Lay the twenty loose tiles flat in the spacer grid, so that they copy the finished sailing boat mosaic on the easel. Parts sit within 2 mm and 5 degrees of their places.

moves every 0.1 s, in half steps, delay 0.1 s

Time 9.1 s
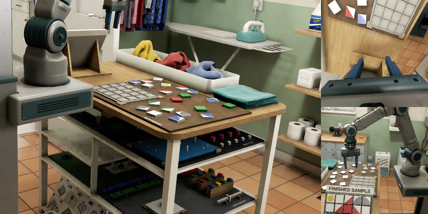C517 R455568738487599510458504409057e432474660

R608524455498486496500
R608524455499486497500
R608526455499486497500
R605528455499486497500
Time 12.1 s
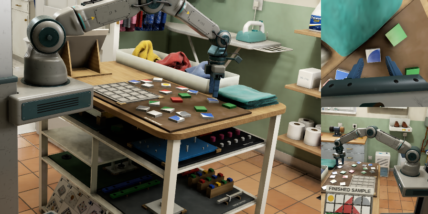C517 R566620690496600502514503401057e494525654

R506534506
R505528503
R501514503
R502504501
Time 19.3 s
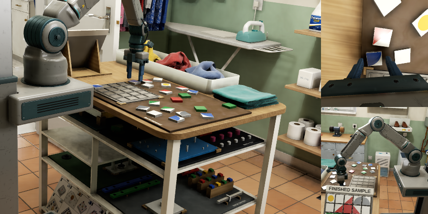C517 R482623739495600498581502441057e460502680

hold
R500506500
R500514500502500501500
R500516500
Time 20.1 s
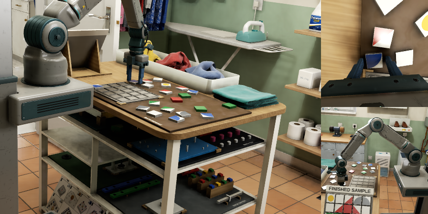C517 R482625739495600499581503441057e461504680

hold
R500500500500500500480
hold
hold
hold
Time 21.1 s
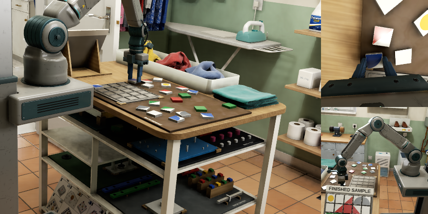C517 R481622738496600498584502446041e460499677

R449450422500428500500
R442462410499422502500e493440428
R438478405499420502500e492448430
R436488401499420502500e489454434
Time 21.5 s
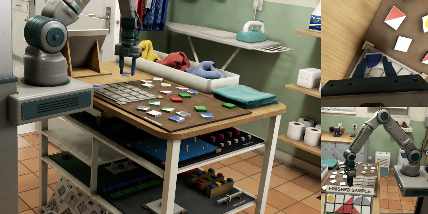C517 R473613724497600496599502486041e458489666

R435498400497420501500e485460444
R435508403497422501500
R442524410499426502500
R450536420499434502500
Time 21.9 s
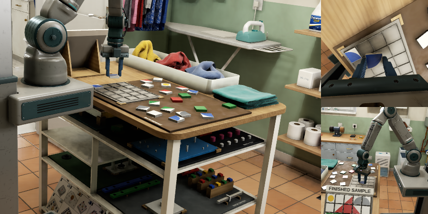C517 R459613702500600494588503547041e455479653

R468538447500458500500
R484532474500482500500
R494518491
hold
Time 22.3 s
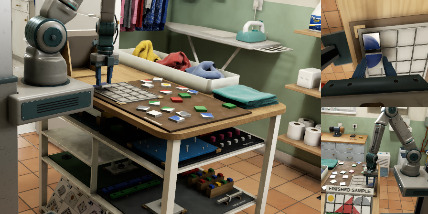C517 R453620693501600495573503568041e454480656

R500500500
hold
hold
hold
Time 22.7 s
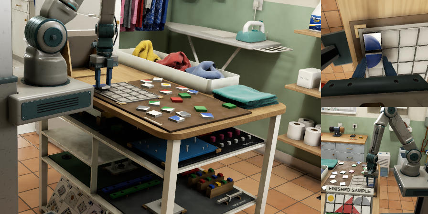C517 R453621692501600495573503568041e454481656

R500510500
R500520500
R500520500
R500512500
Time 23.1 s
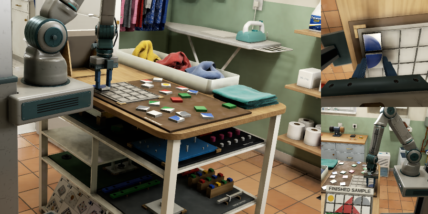C517 R453623692501600495573503568041e455482658

R500506500
hold
hold
R501502498500500500516
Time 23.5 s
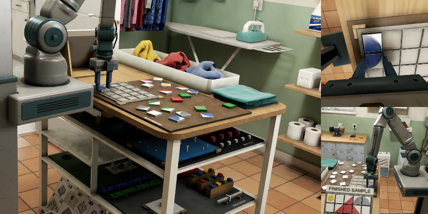C517 R453624692501600495573503568041e455482659

hold
hold
hold
R500498500
R504488501
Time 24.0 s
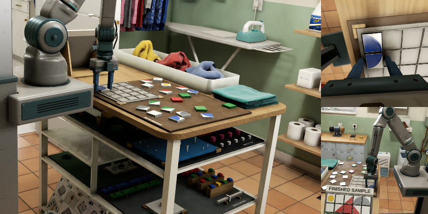C517 R453624692501600495573503568057e455483659

R512476503500502500500
R537462510500512500500
R564454516500522500500
R589458522500530500500
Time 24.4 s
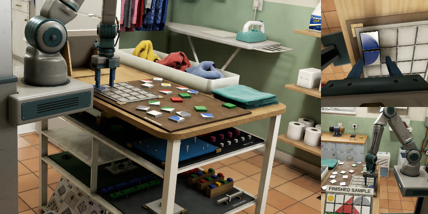C517 R456620693501600495575503566057e456481655

R601468525500532500500
R606478528500534500500
R607484527500536500500
R609488525500536500500
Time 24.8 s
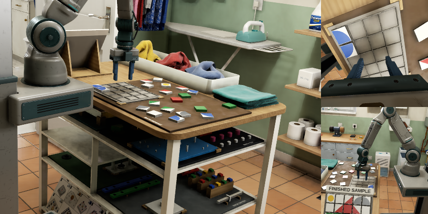C517 R475613698499600495588503547057e462482648

R607492527500534500500
R609496528501534498500
R609498528501534498500
R609500528499536497500
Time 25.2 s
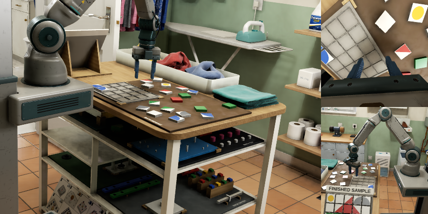C517 R500611704498600495598503521057e473490649

R609504528498536499500e545552516
R606508528500534500500
R607510527501534498500
R607516527501534498500
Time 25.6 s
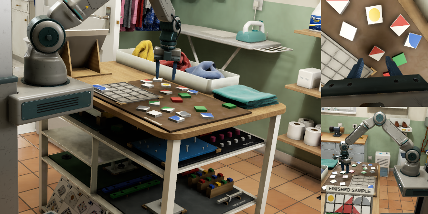C517 R522612710496600495600503497057e482502653

R605522527501534498500
R598532523500530500500
R583538520501524498500
R555538515
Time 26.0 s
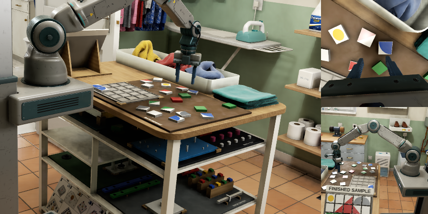C517 R540616714496600496597503476057e488515658

R529532507501504498500
R511518502
hold
hold
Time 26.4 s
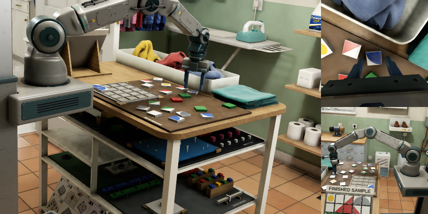C517 R548622716496600497596503471057e491525661

hold
hold
R498508499
R497516501
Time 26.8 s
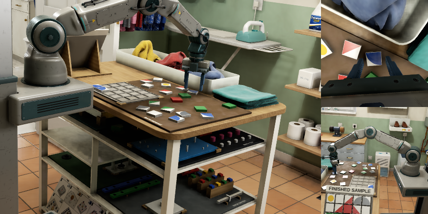C517 R548622716496600497596503471057e491525661

R497518501
R499512502
hold
hold
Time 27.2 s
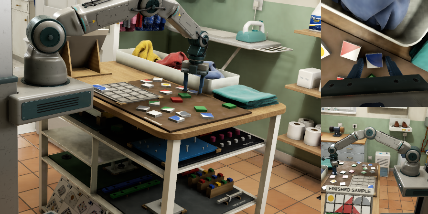C517 R548625717496600497596503471057e492526661

hold
R500500500500500500480
hold
hold
hold
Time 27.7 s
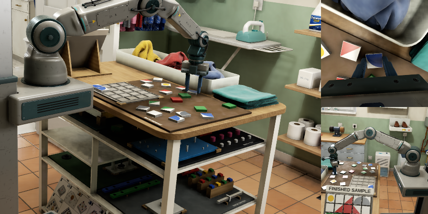C517 R548625717496600497596503471041e492526661

R497492498
R492480497500502500495
R473464489500516500500
R446452480500540500500
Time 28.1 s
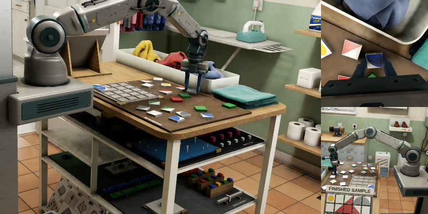C517 R546622716496600497594503467041e490522660

R418450468500560500500
R400458462500572500500
R393468459499576502500
R391476458499578502500
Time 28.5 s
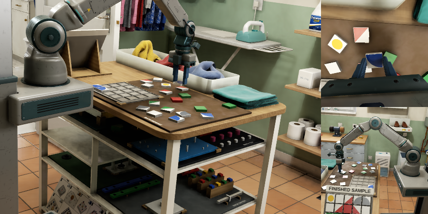C517 R527613709496600499569503428041e478501658

R391482458499578502500
R391486458499580502500
R391490458499580502500
R390494459500578500500
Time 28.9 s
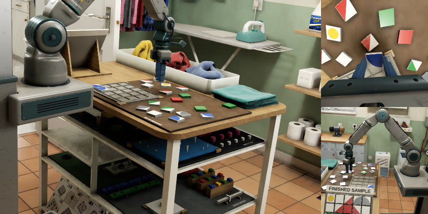C517 R505610701496600502520503402041e463486657

R391500458500578500500e431454495
R391502458500578500500
R389506457499578502500
R388510458499578502500
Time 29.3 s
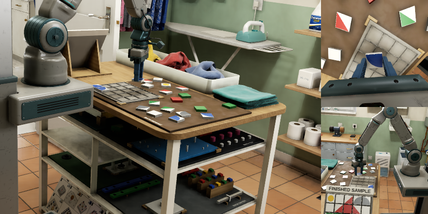C517 R485611693497600504473503404041e452479657

R394520460500574500500
R404532464500564500500
R425538471500546500500
R455538484500524500500
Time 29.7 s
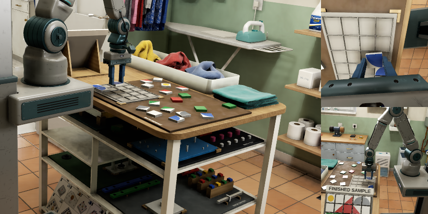C517 R463617685500600505429503430041e439476660

R481528492
R492514497
hold
hold
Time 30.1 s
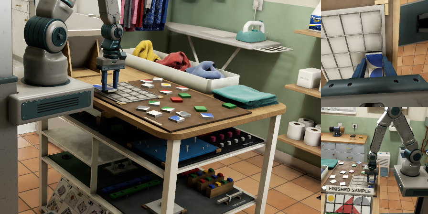C517 R460620684500600505426503433041e440477662

hold
R502510501502498501500
R501518503
R501520503
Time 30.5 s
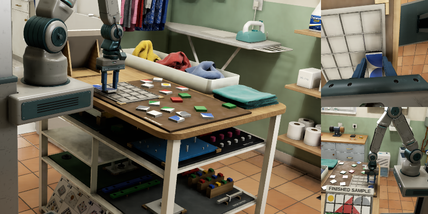C517 R461622684499600506427503432041e441478663

R499514502
hold
hold
R500502500
hold
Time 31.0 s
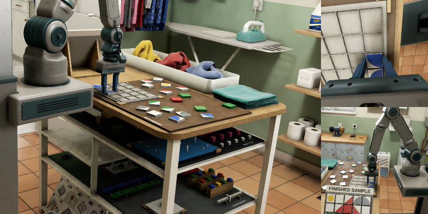C517 R460624685499600506427503432041e442480664

R500502500499500502516
hold
hold
hold
R501498498
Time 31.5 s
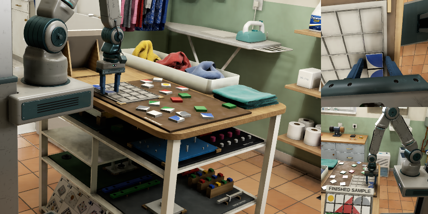C517 R460624685499600505427502432057e443480665

R507486497501500498500
R516472491501498498500
R541460479500488500500
R568456467500478500500
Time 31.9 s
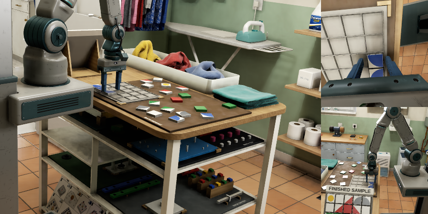C517 R464619683499600505429503429057e442477660

R592462456500472500500
R601472450500470500500
R605480448498468499500
R607486449498466499500
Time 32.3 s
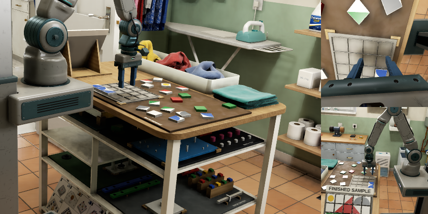C517 R481613675498600505443503418057e447475651

R607488449500466500500
R608492447500468500500
R610494449500468500500
R608498450498468499500e560526458
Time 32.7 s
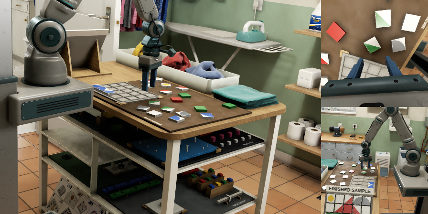C517 R505611663497600504466503406057e461478641

R607500449498466499500e560530458
R606504446500468500500
R605508448500468500500
R606512451501468498500
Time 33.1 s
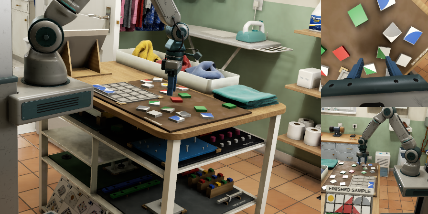C517 R527612652495600503489503401057e473485632

R605516448501466498500
R605520448501468498500
R598528451498472499500
R586536459498478499500
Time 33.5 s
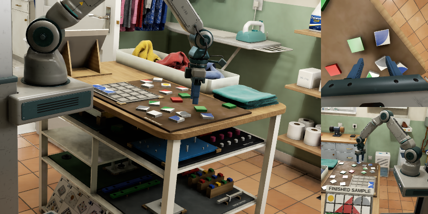C517 R546615643495600503509503400057e482493626

R557538473500486500500
R530532484
R511518495
hold
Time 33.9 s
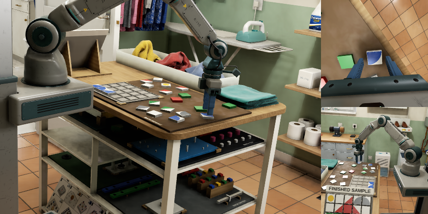C517 R556622637494600502518503402057e491504622

hold
R500500500
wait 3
R497500501
hold
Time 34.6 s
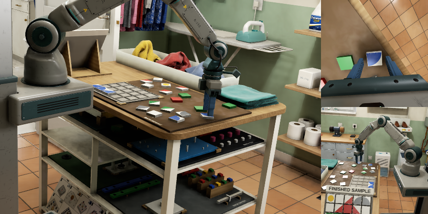C517 R556622637495600502517503402057e492505623

hold
hold
R500508500
R500516500
R500518500
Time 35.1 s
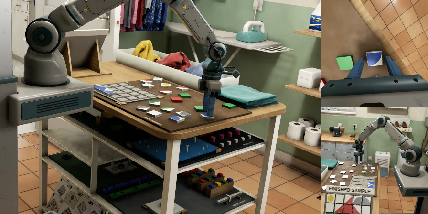C517 R556624638495600502517503402057e492506623

R500512500501502498500
hold
hold
hold
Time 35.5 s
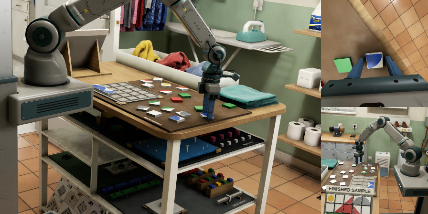C517 R556625638496600503516503401057e492506623

R499500502500500500480
hold
hold
R500500500
R497492501500498500500
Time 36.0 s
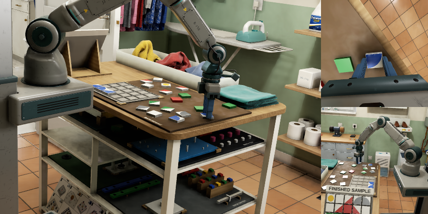C517 R556625638496600503516503401041e492506623

R492480502499498502495
R473464511499484502500
R444454525500460500500
R417452538500438500500
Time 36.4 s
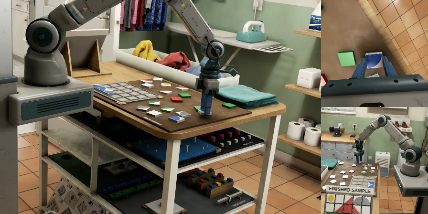C517 R550619640495600502529503404041e488500623

R398458544500426500500
R391468547499420502500e445442492
R391476547499420502500
R391482547499420502500
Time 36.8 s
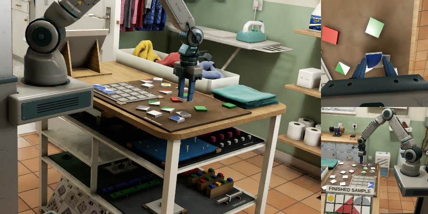C517 R529612649495600498574502433041e477487622

R391488547500420500500
R388492548500420500500
R389496546501420503500
R389500546501420503500
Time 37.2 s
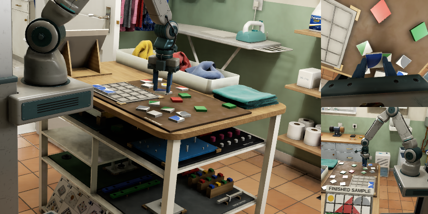C517 R510610657497600496597502477041e469481623

R391502547499422502500
R390506549500422500500
R390512549500420500500
R393522544502426501500
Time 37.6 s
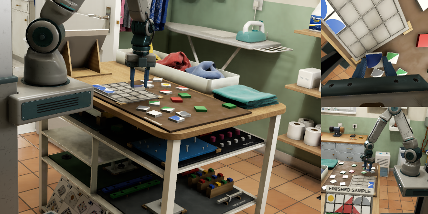C517 R488611667499600494595502532041e463477627

R400530541499434502500e500506546
R422536534499454502500
R452538521500476500500
R480528508502494501500
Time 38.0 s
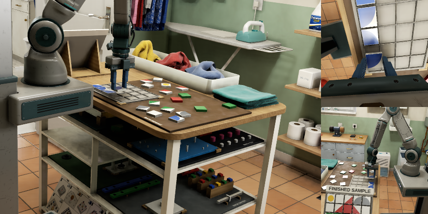C517 R469619674501600494573503568041e462479639

R493514503
hold
hold
hold
R501508498
